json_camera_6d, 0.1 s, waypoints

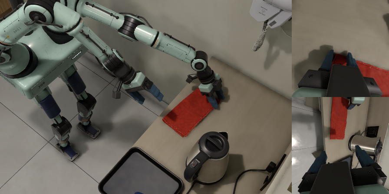R 17 6 1324, 62 62 49, 69 -13 -72, 94. L 314 17 1474, 44 72 53, -58 68 -45, 44. Camera 2010, 0 -54 -84
{"right": {"position": [0.017, 0.006, 1.324], "rotation": [0.381, -0.776, 0.503, 0.687, -0.126, -0.716], "gripper": 0.094}, "left": {"position": [0.314, 0.017, 1.474], "rotation": [0.683, 0.108, -0.723, -0.580, 0.682, -0.446], "gripper": 0.044}}

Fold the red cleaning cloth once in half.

{"right": {"position": [0.017, 0.006, 1.324], "rotation": [0.376, -0.775, 0.508, 0.690, -0.132, -0.712], "gripper": 0.094}, "left": {"position": [0.314, 0.016, 1.472], "rotation": [0.685, 0.117, -0.719, -0.580, 0.684, -0.442], "gripper": 0.050}}
